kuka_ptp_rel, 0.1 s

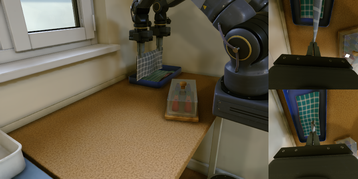R joints -31 57 -40 66 14 65 83, 603 -125 191, 4 0 -100, -99 -13 -4, 2. L joints -17 52 0 70 -22 64 -54, 577 68 190, 4 0 -100, -99 -13 -4, 2. Torso joints 566. Base. Camera -67 803 397, 64 -67 -37, -73 -68 -4

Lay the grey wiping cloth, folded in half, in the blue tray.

R: PTP_REL {A1 1.09, A2 -0.77, A3 0.22, A4 0.66, A5 0.30, A6 -2.45, A7 -1.44}
R: GRIP(1.3)
L: PTP_REL {A1 -1.01, A2 0.91, A3 -0.36, A4 -0.98, A5 -0.74, A6 -1.17, A7 1.05}
L: GRIP(2.5)
